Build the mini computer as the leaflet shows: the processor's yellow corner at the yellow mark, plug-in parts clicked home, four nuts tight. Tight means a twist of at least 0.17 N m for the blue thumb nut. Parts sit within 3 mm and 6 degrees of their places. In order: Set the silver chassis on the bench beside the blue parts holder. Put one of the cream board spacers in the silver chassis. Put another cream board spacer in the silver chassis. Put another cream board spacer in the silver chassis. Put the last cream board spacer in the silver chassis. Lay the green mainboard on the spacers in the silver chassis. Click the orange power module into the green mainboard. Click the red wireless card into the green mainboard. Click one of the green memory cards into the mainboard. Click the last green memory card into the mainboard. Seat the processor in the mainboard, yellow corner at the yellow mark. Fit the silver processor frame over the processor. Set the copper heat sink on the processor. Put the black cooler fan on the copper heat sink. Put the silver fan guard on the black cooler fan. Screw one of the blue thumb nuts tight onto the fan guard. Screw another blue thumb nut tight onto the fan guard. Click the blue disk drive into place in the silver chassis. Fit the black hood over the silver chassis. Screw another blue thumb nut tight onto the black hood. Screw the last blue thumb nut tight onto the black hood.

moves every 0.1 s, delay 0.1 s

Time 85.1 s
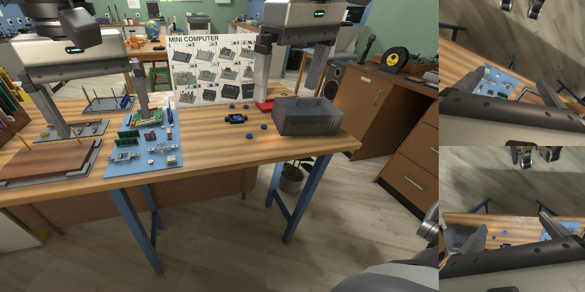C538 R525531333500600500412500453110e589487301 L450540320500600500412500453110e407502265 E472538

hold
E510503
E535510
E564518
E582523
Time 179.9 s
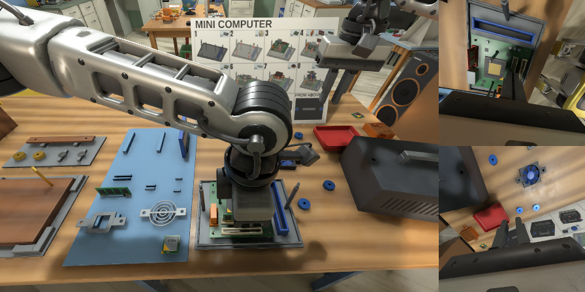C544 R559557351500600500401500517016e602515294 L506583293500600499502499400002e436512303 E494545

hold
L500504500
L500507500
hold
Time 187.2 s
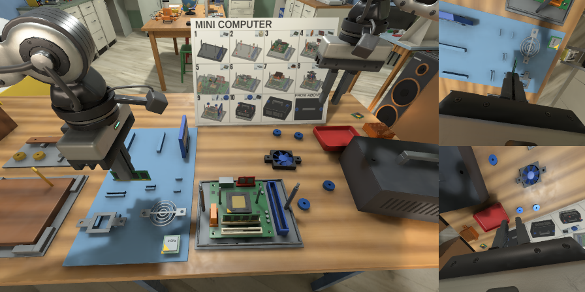C544 R559557351500600500401500517016e602515294 L456568306499600500501500400002e388513281 E494545

L548481487
L548482487e541481520
L548485486e543481517
L547491484e543484514
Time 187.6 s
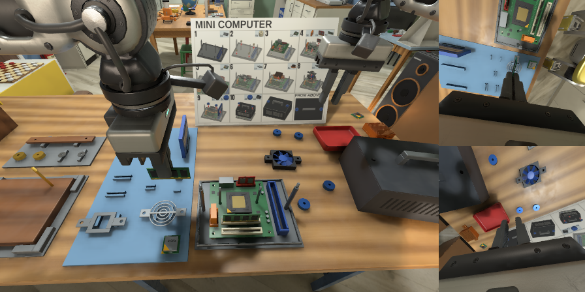C544 R559557351500600500401500517016e602515294 L476560301500600499502499400002e405505292 E494545

L545498481
L543509480
L539521481
L530532485
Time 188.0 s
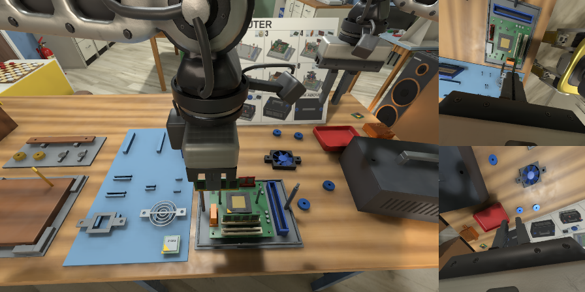C544 R559557351500600500401500517016e602515294 L496559293500600499502499400002e424500297 E494545

L519537490500499499500
L509535494
L504530497
L502522499
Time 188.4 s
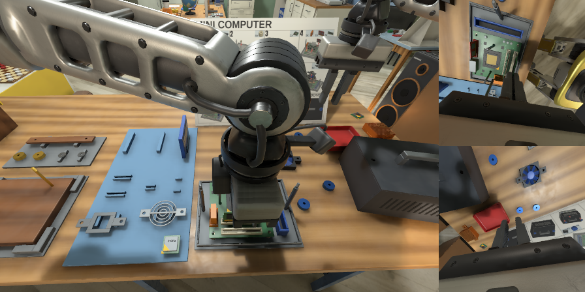C544 R559557351500600500401500517016e602515294 L505574288500600499503499400002e435506301 E494545

L501515500
L500507500
hold
hold
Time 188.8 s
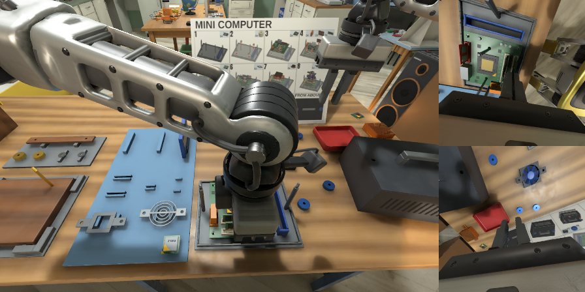C544 R559557351500600500401500517016e602515294 L506581288501600499503499400002e437509302 E494545

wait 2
L501501500
L501503500499500500500
L501504500
L500504500
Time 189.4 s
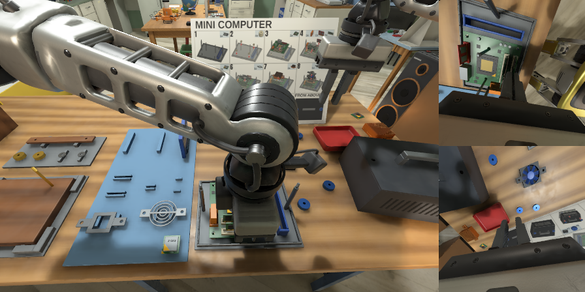C544 R559557351500600500401500517016e602515294 L506581288501600499503499400002e437510302 E494545

L500504500
L500505500
hold
hold
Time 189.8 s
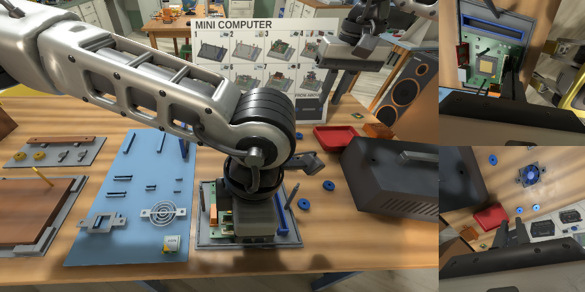C544 R559557351500600500401500517016e602516294 L506582288501600498503498400002e437510303 E494545

L499503501
L498503501500500500500
L498503500
L499502498
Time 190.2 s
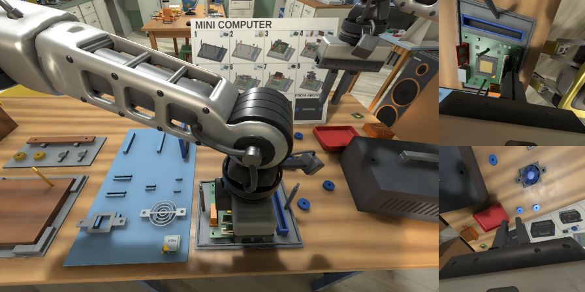C544 R559558351500600500401500517016e602516294 L506582288502600498503498400002e436511303 E494545

L501502498
L503502499
L502502501
L500502502
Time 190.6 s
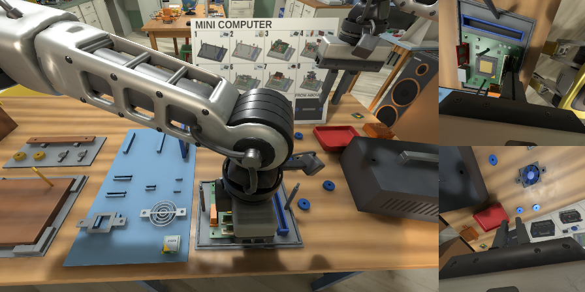C544 R559557351500600500401500517016e602515294 L506582288502600499503499400002e437510303 E494545

L498503501
hold
L498504499
L498505499
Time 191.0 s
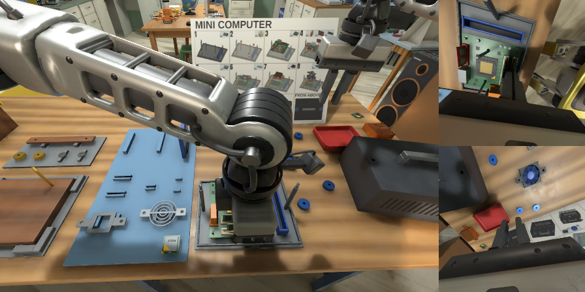C544 R559557351500600500401500517016e602515294 L506582288503600498503498400002e436511303 E494545

hold
hold
L497504499
L495502499500500503500
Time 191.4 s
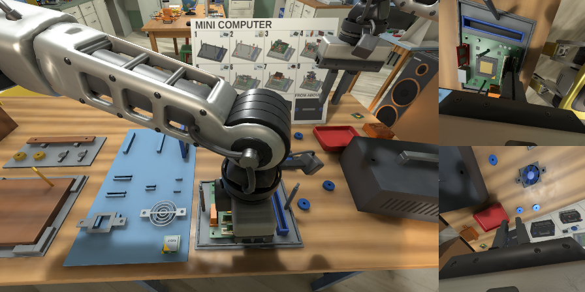C544 R559557351500600500401500517016e602515294 L506582288503600499503499400002e436511303 E494545

L496502498
L499502498
L501502500
L501502501499501501500
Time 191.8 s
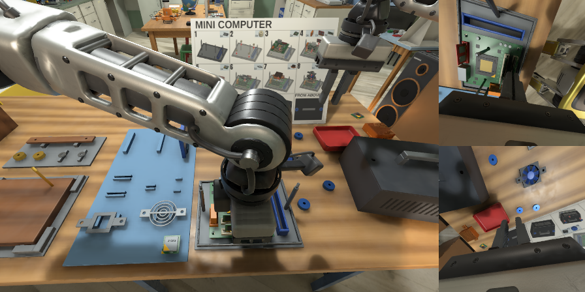C544 R559557351500600500401500517016e602515294 L506582288502600499504499400002e436510303 E494545

L500502502
L499502502
L498502501
L498503499
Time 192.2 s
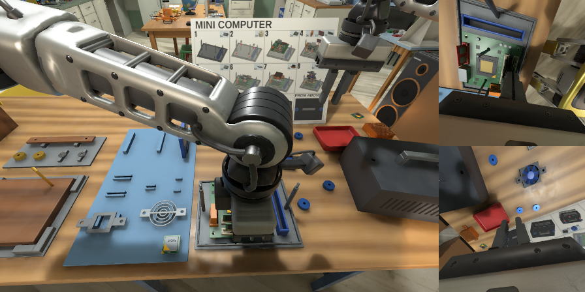C544 R559557351500600500401500517016e602515294 L506582288502600498502498400002e436511303 E494545

L498504499
L499505499
L499506499
hold
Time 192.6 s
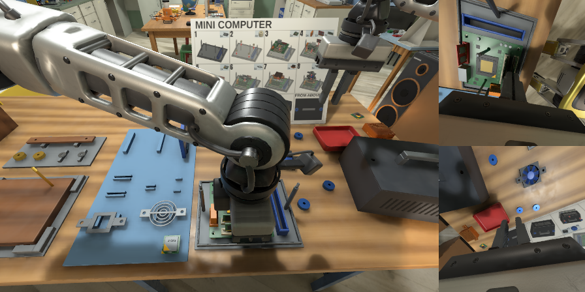C544 R559557351500600500401500517016e602515294 L506582288502600499503499400002e436511303 E494545

hold
L499508499
L499510499
L499510499
